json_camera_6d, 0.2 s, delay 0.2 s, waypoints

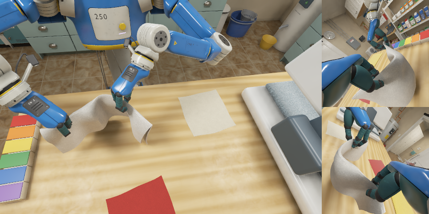R -269 59 475, -6 51 86, 85 48 -22, 5, tips 17 25 124, 21 45 124, 4 45 124. L -120 -5 526, -19 68 71, 47 -57 67, 5, tips 18 -31 125, 22 -50 126, 4 -50 125. Base. Camera 1532, 7 -52 -85
{"right": {"position": [-0.269, 0.059, 0.475], "rotation": [0.525, -0.712, 0.466, 0.849, 0.479, -0.224], "gripper": 0.005, "thumb": [0.017, 0.025, 0.124], "index": [0.021, 0.045, 0.124], "middle": [0.004, 0.045, 0.124]}, "left": {"position": [-0.120, -0.005, 0.526], "rotation": [-0.861, -0.462, 0.214, 0.472, -0.568, 0.675], "gripper": 0.005, "thumb": [0.018, -0.031, 0.125], "index": [0.022, -0.050, 0.126], "middle": [0.004, -0.050, 0.125]}, "base": [0.000, 0.000, 0.000]}

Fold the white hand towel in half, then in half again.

{"right": {"position": [-0.260, 0.060, 0.474], "rotation": [0.243, -0.825, 0.509, 0.968, 0.241, -0.072], "gripper": 0.000, "thumb": [0.016, 0.031, 0.122], "index": [0.020, 0.040, 0.122], "middle": [0.004, 0.044, 0.123]}, "left": {"position": [-0.158, -0.005, 0.522], "rotation": [-0.663, -0.661, 0.352, 0.676, -0.327, 0.661], "gripper": 0.000, "thumb": [0.016, -0.042, 0.122], "index": [0.021, -0.042, 0.122], "middle": [0.004, -0.047, 0.123]}, "base": [0.000, 0.000, 0.000]}
